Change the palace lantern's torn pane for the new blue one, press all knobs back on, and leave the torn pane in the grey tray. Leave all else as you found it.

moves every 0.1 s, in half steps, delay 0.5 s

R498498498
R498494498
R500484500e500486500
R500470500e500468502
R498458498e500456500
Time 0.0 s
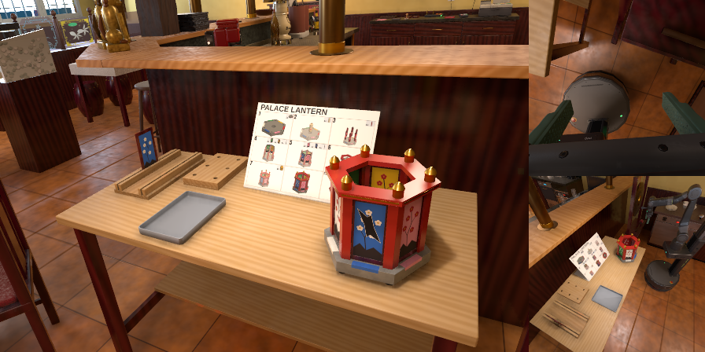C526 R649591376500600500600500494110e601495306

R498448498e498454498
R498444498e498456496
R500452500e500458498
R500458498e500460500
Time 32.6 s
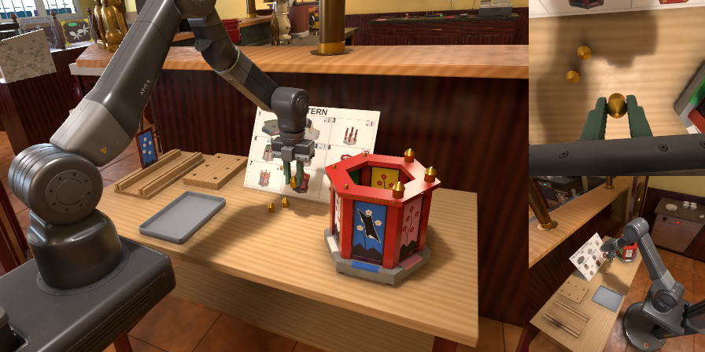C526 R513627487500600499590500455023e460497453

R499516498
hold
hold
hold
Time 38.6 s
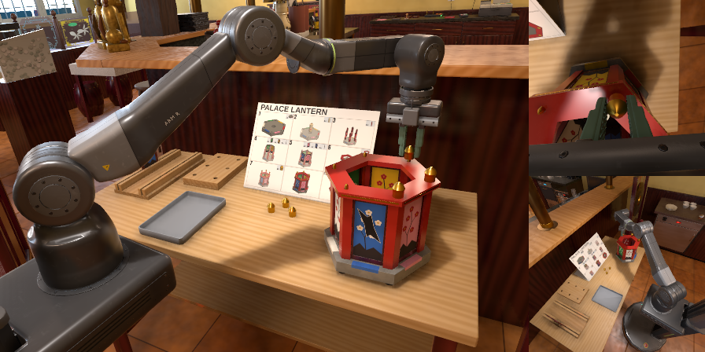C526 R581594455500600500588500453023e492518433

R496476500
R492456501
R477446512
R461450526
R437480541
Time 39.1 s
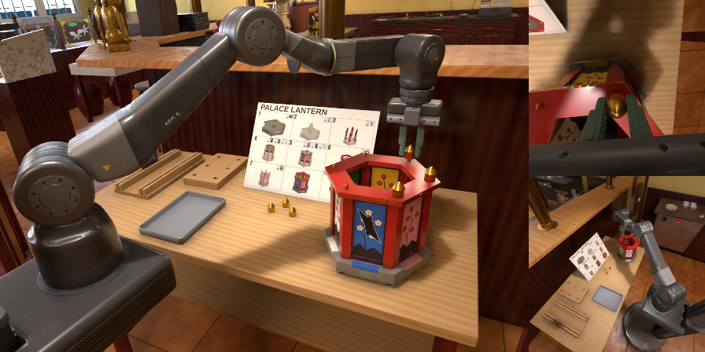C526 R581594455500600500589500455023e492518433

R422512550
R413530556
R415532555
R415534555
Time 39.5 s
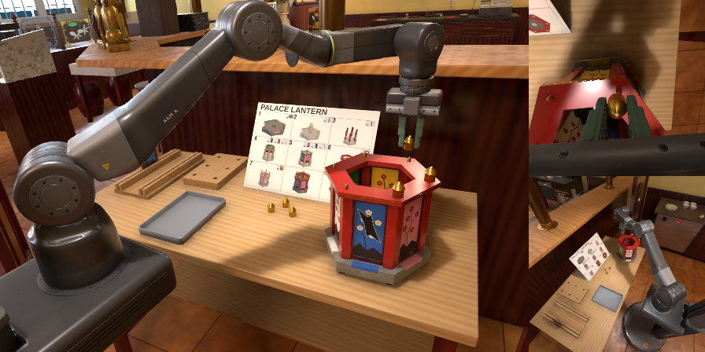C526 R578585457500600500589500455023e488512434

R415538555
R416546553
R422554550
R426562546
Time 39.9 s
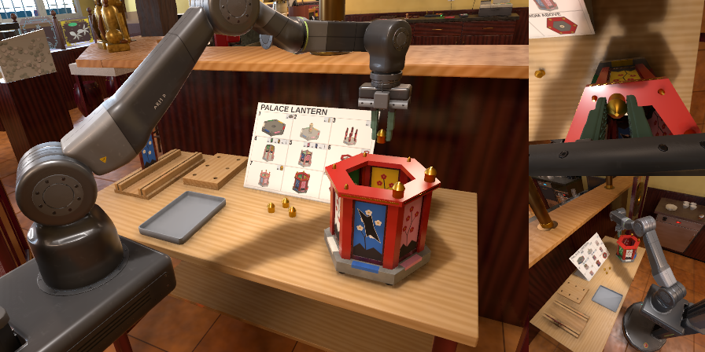C526 R562588468500600499589499455023e477502438

R432568544
R439576540
R446584537
R454590529
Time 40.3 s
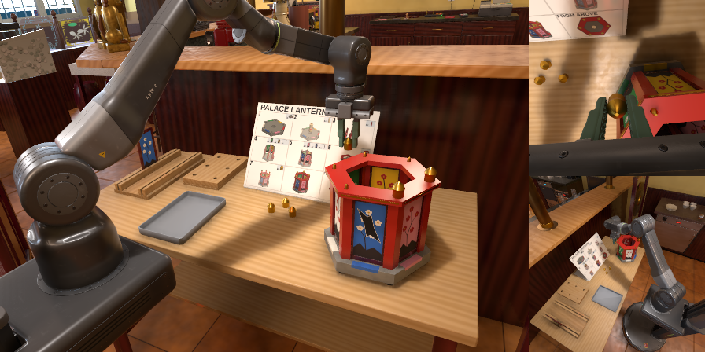C526 R547596479500600499589499455023e471498443

R462592523
R471596518
R480600513
R486594508
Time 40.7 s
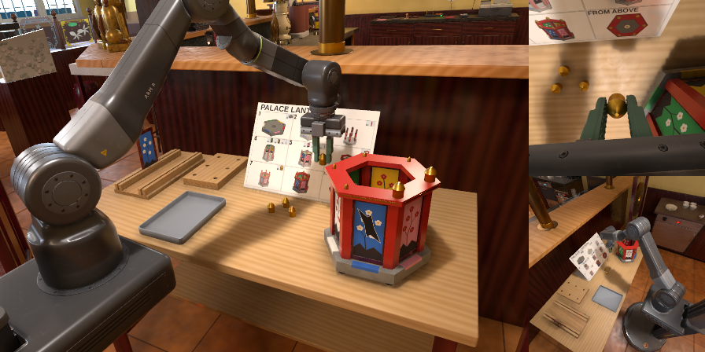C526 R533611488500600499589499455023e467500450

R491582504
R496558500
R499536498502500499521
R500514500
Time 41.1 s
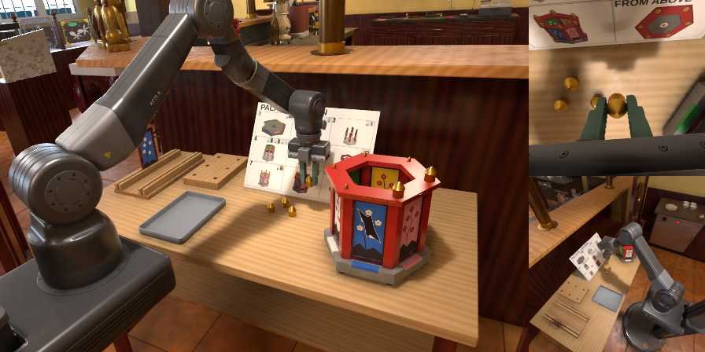C526 R525632494500600499589500455023e468509459

hold
hold
R499500498
hold
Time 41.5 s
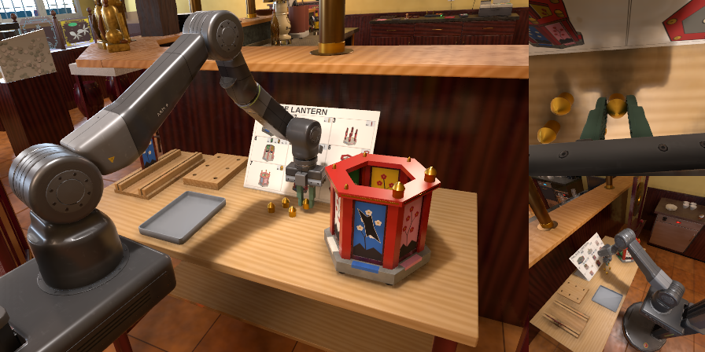C526 R523651495500600499589500455023e472521464

hold
hold
R497474499
R497446499
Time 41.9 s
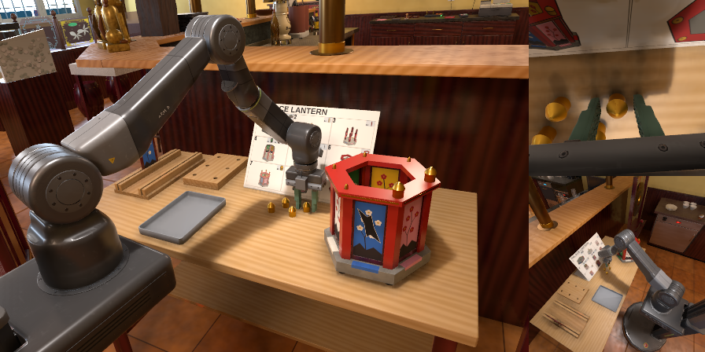C526 R523652495500600500589500455044e472522465

R498416496500502500500
R499398492500506500500
R502388486500510500500
R507388482500510500500
R512392473498510501500
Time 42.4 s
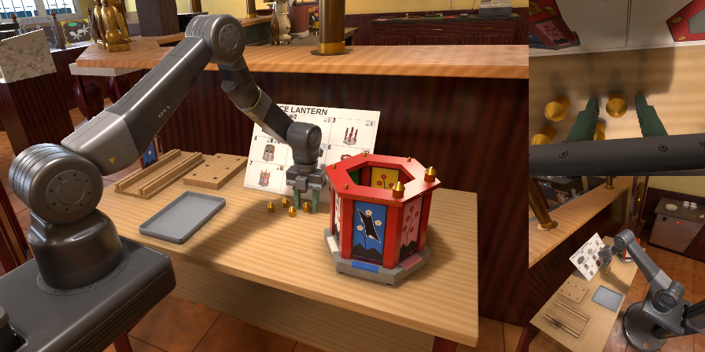C526 R523650495500600500589500455044e471521464

R517396464498512501500
R524402452500512500500
R528410439500512500500
R531422427500512500500
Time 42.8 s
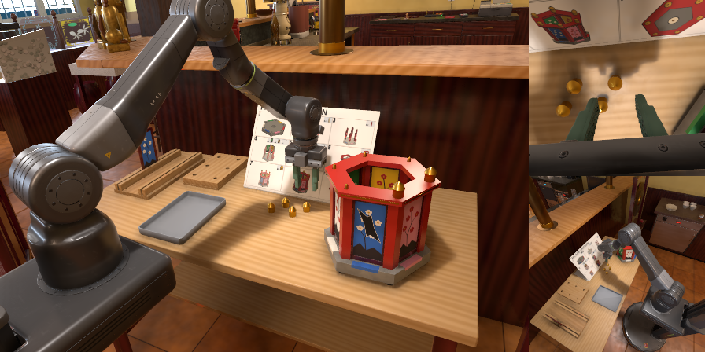C526 R523630494501600500587500451044e466507458

R534434419500512500500
R539446410500512500500
R542456407498512501500
R544466403498510501500
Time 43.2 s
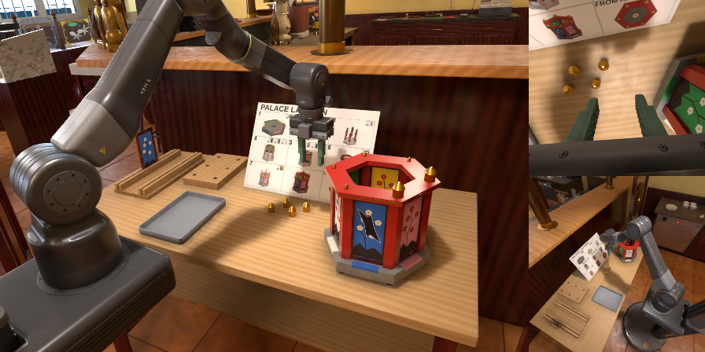C526 R528605485500600500582500443044e462492445

R545476401500510500500
R545484399500510500500
R545488399499508498500
R545492399499508498500
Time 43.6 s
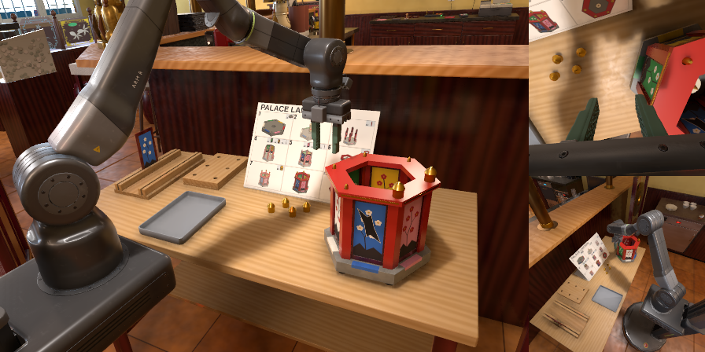C526 R536592467500600501577500436044e463486433

R545492399500510500500
R543492400498510501500
R541492405497508499500
R531494423499506498500
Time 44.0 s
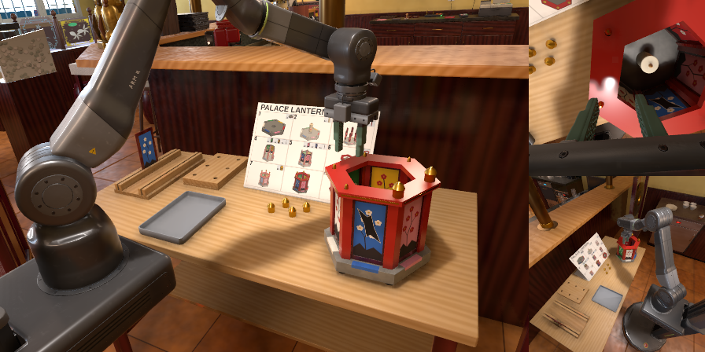C526 R546588446500600500572500430044e468485423

R522494446500504500500
R512496473
hold
hold
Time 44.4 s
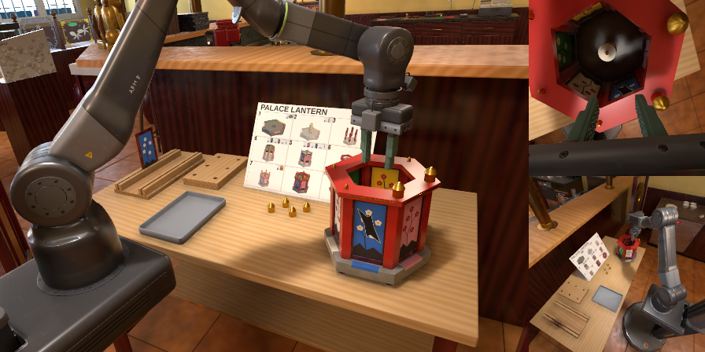C526 R555586426500600500568500426044e473487416

hold
R497518499
R498540501499502498500
R498548501
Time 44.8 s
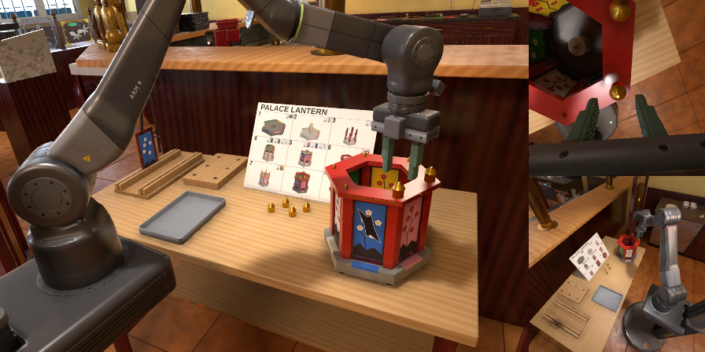C526 R561586414500600500565500424044e476489410

R497542499
R497524499
hold
hold
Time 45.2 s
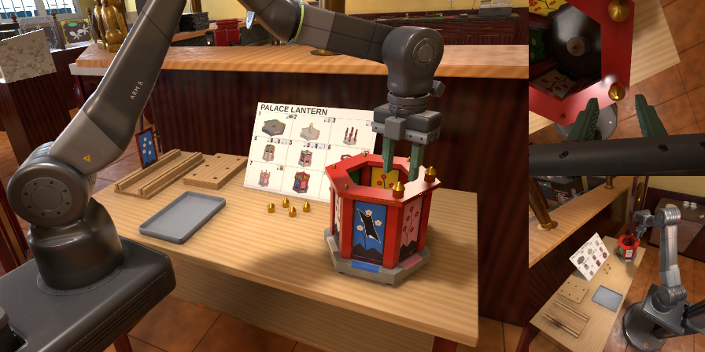C526 R561587414500600500565500424044e477489411

R497498499500500500460
R497498499500500500460
R497498499500500500460
R497498499500500500460
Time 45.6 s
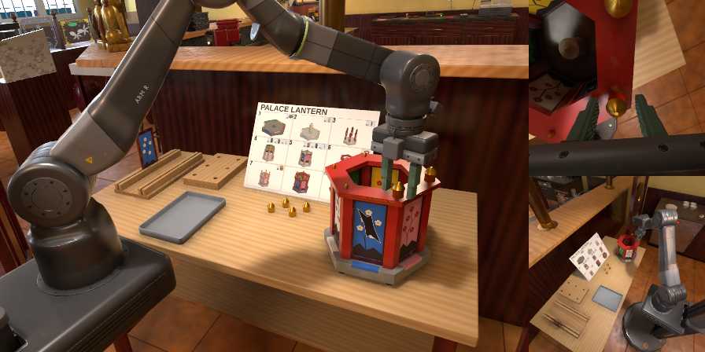C526 R561596414500600500565499424044e480492411

R497498499500500500476
hold
R497498499502498499500
R496498500502492499500
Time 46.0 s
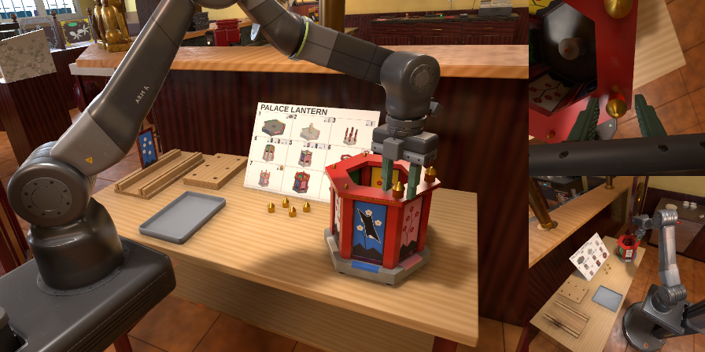C526 R561596414500600500565500424024e480492411

R496496500500484500500
R496494502500474500500
R498492501500466500500
R497488499500462500500
R497486499500464500500
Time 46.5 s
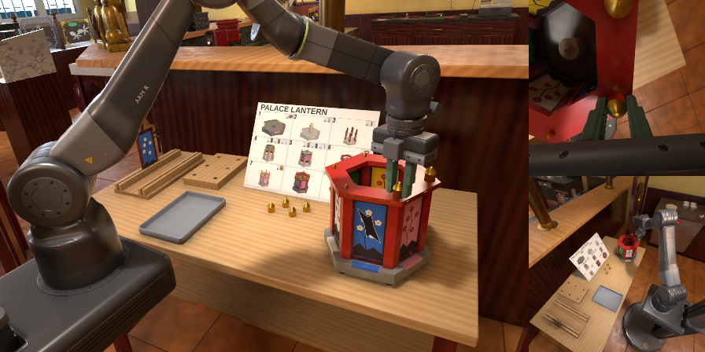C526 R561596414500600500566500425023e480492411

R497486499500472500500
R497494499500482500500
R497498499500490500500
hold
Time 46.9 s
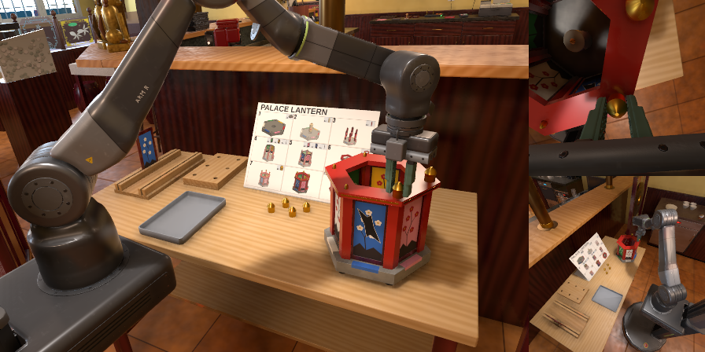C526 R561596414500600500579500439023e480492411

hold
hold
R495474502
R491452510
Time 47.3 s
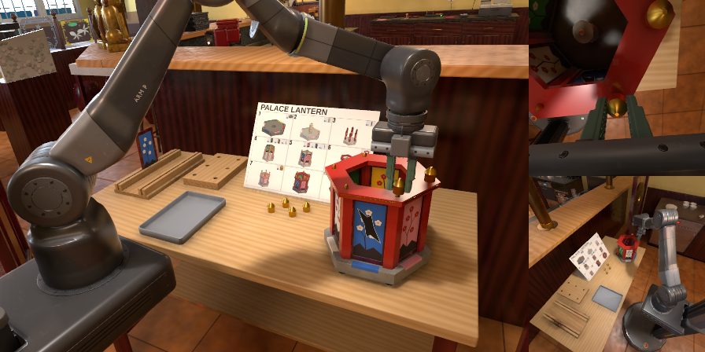C526 R561594414500600500589500455023e479492411

R477448537
R464462566
R453476587
R449484597
R446494601
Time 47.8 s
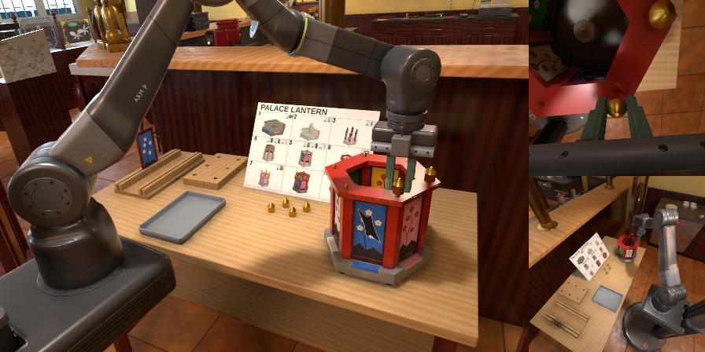C526 R561591415500600500589500455023e477490411

R446502601
R446514601
R448524600
R450538595
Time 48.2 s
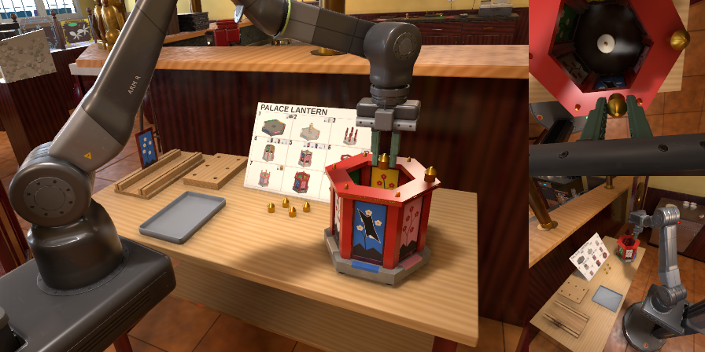C526 R553584430500600499589500455023e469485418

R452550589
R457566581
R464578571
R470592555
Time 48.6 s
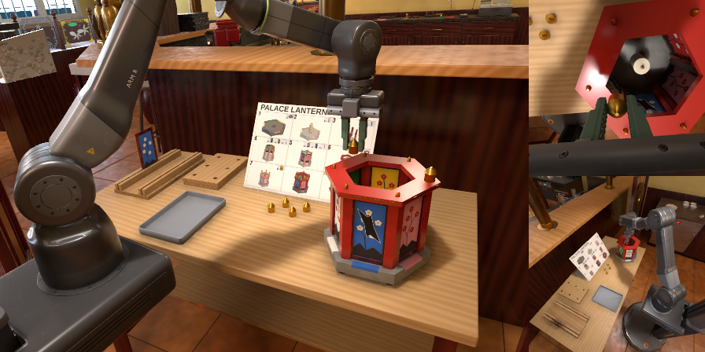C526 R544585449500600499589500455023e465484425

R474598545
R480604533
R483606525
R488610518
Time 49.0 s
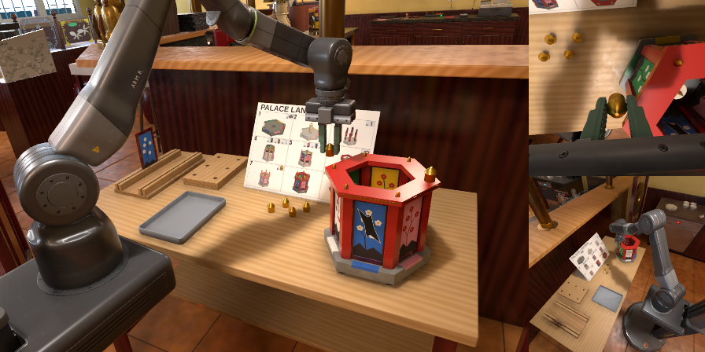C526 R533598470500600499589500455023e464490439

R492610512
R495604504
R496594502
R497570499
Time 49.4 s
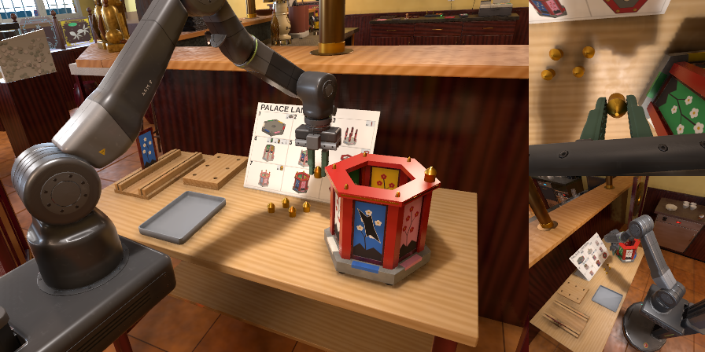C526 R529620479500600499589500455023e468501449

R497542499502500499521
R499516498
R499504498
hold
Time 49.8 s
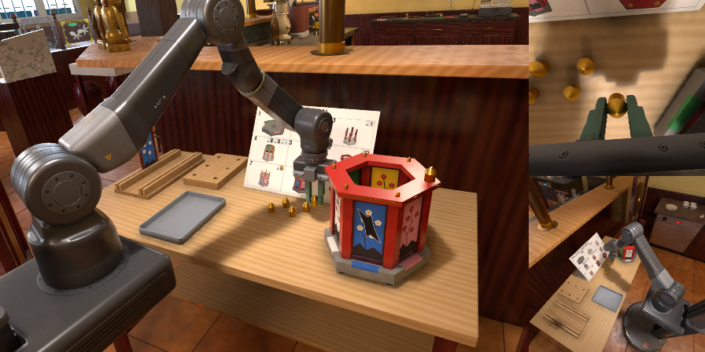C526 R527644482500600499589500455023e475515456

hold
hold
hold
R497498499
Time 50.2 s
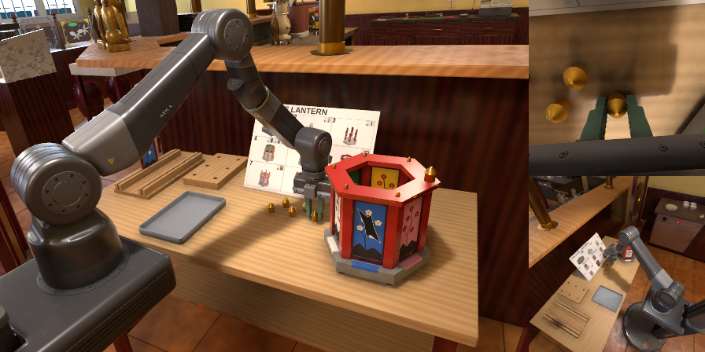C526 R527652482500600500589500455023e477519458

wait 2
R498476501
R498450501
R499420498499502498500
R500402496500506500500
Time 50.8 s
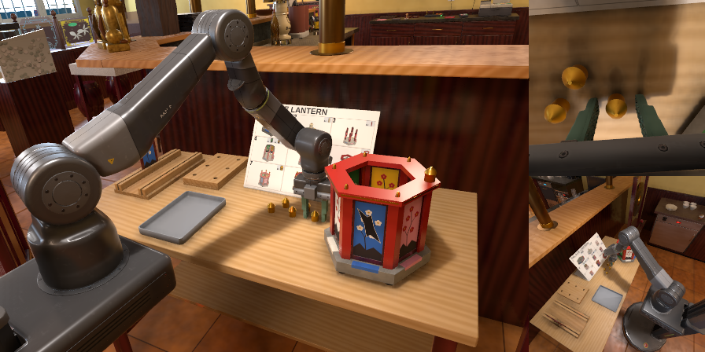C526 R527652482500600500589500455044e477519458

R502392495500508500500
R505394491498508501500
R510394487498510501500
R516396482500510500500
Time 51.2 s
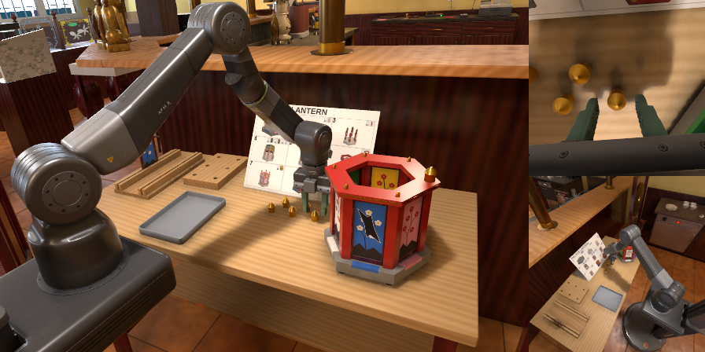C526 R528645482500600500589500455044e475516457

R524398474500510500500
R530402469500512500500
R539408461500512500500
R548416455500512500500
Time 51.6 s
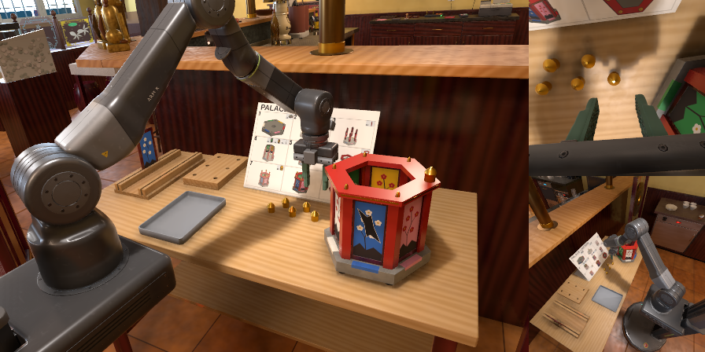C526 R529623481500600500587500450044e469502450

R554426445500512500500
R559436441500512500500
R565450436500512500500
R570464431498512501500
